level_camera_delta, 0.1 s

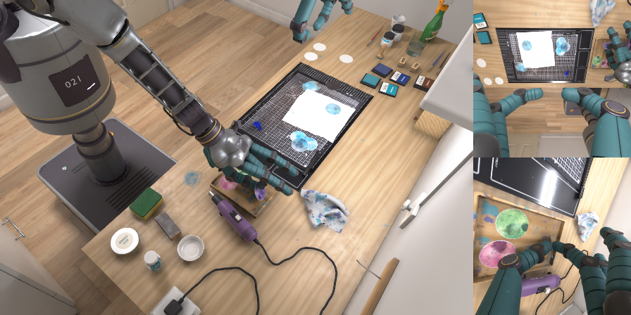R 69 922 556, 57 79 -20, 75 -61 -26, 0, tips 0 -14 230, 37 125 232, 0 10 233, -37 125 232. L 226 576 876, 0 100 0, -63 0 -78, 40, tips 0 35 208, 37 -163 207, 0 -32 210, -37 -163 207. Camera 976, 0 81 58, 100 0 0

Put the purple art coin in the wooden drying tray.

R500507501500499499500t500505498i500500500m500490496r500500500 L500500500500500500501t500499500i500499499m500500500r500498499
